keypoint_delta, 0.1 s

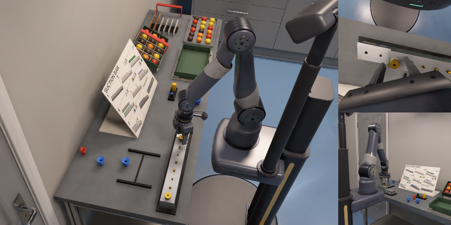R 109 1129 982, -1 100 0, 30 0 -95, 54. Base. Camera 1213, 3 71 71, 100 -5 0

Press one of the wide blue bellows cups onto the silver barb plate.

R498488500500499499501499500 B500500500
